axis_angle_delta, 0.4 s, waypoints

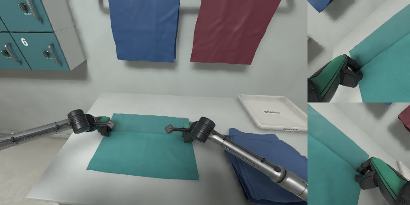R 532 -94 17, 1 0 -100, 100 2 1, 0, tips 18 45 121, 21 59 126, 4 55 124, -13 52 122, -28 54 109. L 532 278 17, 1 0 -100, -100 -1 -1, 0, tips 17 -44 121, 22 -58 126, 4 -57 125, -13 -53 122, -28 -55 109. Base. Head 6 31. Camera 135 9 530, 79 8 -61, 10 -100 -1

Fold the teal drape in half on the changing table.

right position: 0.1 -0.1 4.8; rotation: -0.15 -0.73 -0.66 1.9; thumb: 0.0 2.0 -1.0; index: -0.1 -1.9 -0.7; middle: 0.1 -0.7 -0.3; ring: 0.0 -0.2 0.0; little: 0.0 -0.2 0.0
left position: 0.2 0.1 4.8; rotation: 0.03 -0.59 -0.81 1.2; thumb: 0.1 -1.9 -0.9; index: -0.1 1.7 -0.6; middle: 0.1 0.8 -0.3; ring: 0.0 0.1 0.0; little: 0.0 0.1 0.0
base: 0.0 0.0 0.0
